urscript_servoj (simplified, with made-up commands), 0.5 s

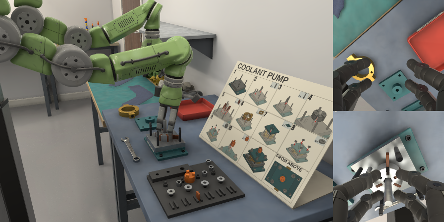R joints -17 0 51 47 136 133 -105, 483 -56 74, -15 4 -99, -29 -96 1, 21, tips 18 -18 146, 18 19 147, -18 16 146, -18 -16 146. L joints 12 -15 68 61 118 151 -102, 480 286 170, 0 0 -100, 89 -46 0, 55, tips 19 35 146, 18 -36 146, -18 -35 147, -18 35 146. Torso joints 840. Base. Camera 369 -899 481, 13 92 -38, 99 -14 -1
right: servoj([-0.2896, -0.0070, 0.8865, 0.8255, 2.3681, 2.3279, -1.8276])
right: rq_move(212)
right: set_thumb([0.018, -0.018, 0.146])
right: set_index([0.018, 0.019, 0.147])
right: set_middle([-0.018, 0.016, 0.146])
right: set_ring([-0.018, -0.016, 0.146])
left: servoj([0.2177, -0.2587, 1.1850, 1.0639, 2.0546, 2.6270, -1.7773])
left: rq_move(144)
left: set_thumb([0.019, 0.035, 0.146])
left: set_index([0.018, -0.036, 0.146])
left: set_middle([-0.018, -0.035, 0.147])
left: set_ring([-0.018, 0.035, 0.146])
set_torso([0.840])
set_base([0.000, 0.000, 0.0000])

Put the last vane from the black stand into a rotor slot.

right: servoj([-0.1901, -0.0998, 1.0723, 0.8468, 2.2338, 2.5110, -1.8692])
right: rq_move(210)
right: set_thumb([0.018, -0.020, 0.147])
right: set_middle([-0.018, 0.019, 0.146])
right: set_ring([-0.018, -0.019, 0.146])
left: servoj([0.2165, -0.2582, 1.1851, 1.0633, 2.0538, 2.6274, -1.7766])
set_base([0.000, 0.000, -0.0001])
